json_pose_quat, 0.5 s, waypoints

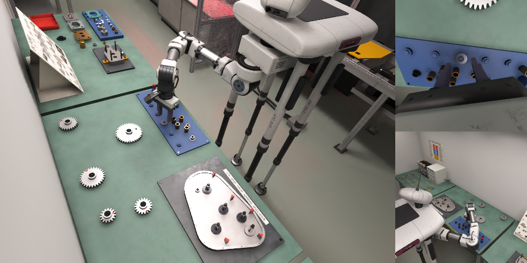R 612 -71 51, 0 -1 -100, 35 -94 1, 46. Base. Camera 1008 650 832, -44 -53 -72, -84 53 13
{"arm": {"position": [0.612, -0.071, 0.051], "rotation": [0.003, 0.984, 0.177, -0.002], "gripper": 0.046}, "base": [0.000, 0.000, 0.000]}

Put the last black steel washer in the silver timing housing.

{"arm": {"position": [0.611, -0.070, 0.019], "rotation": [0.003, 0.983, 0.182, -0.002]}}
